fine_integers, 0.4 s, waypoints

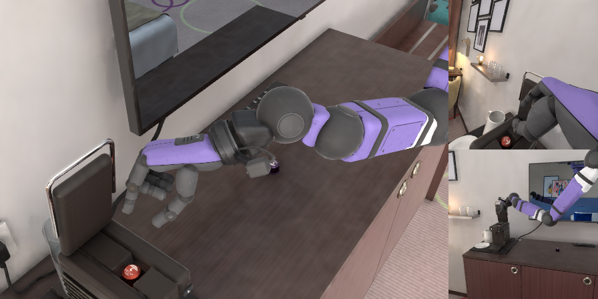R 653 -314 1258, 55 -14 -82, 41 -81 41, 13, tips 15 25 122, 15 70 123, 7 36 87, -8 31 78, -18 32 70. Camera 953 51 1779, -60 -45 -66, -60 80 0
65328,-31404,125812,26334,7660,7395,1268,1465,2532,12213,1496,6967,12278,656,3634,8650,-831,3091,7844,-1810,3224,7023

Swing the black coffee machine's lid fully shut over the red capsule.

62752,-33546,132307,25028,5257,10833,1256,1478,2529,12216,1482,6996,12279,654,3641,8669,-838,3132,7731,-1793,3263,7015
